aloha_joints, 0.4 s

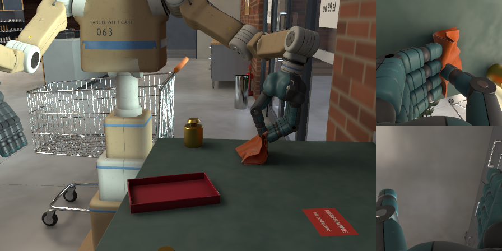R joints 52 14 56 16 -106 -83, 662 -241 77, 0 0 -100, 0 100 0, 156, tips 0 -96 181, 43 93 184, 14 93 184, -14 93 184, -43 93 184. L joints 34 53 53 61 -103 72, 524 561 86, -1 -28 -96, -3 -96 28, 0, tips 0 16 180, 43 -6 178, 14 -6 178, -14 -6 178, -43 -6 178. Torso joints 578. Camera 1566 424 401, -96 -9 -28, -9 100 -1
[0.591, 0.928, 0.923, 1.069, -1.802, 1.253, 0.00, 0.000, 0.016, 0.180, 0.043, -0.006, 0.178, 0.014, -0.006, 0.178, -0.014, -0.006, 0.178, -0.043, -0.006, 0.178, 0.903, 0.239, 0.983, 0.272, -1.849, -1.442, 1.00, 0.000, -0.096, 0.181, 0.043, 0.093, 0.184, 0.014, 0.093, 0.184, -0.014, 0.093, 0.184, -0.043, 0.093, 0.184, 0.578]

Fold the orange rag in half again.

[0.639, 0.908, 0.747, 0.990, -1.725, 1.123, 0.00, 0.000, 0.004, 0.175, 0.043, 0.003, 0.174, 0.014, 0.003, 0.174, -0.014, 0.003, 0.174, -0.043, 0.003, 0.174, 0.904, 0.239, 0.981, 0.272, -1.849, -1.443, 1.00, 0.000, -0.096, 0.181, 0.043, 0.093, 0.184, 0.014, 0.093, 0.184, -0.014, 0.093, 0.184, -0.043, 0.093, 0.184, 0.578]
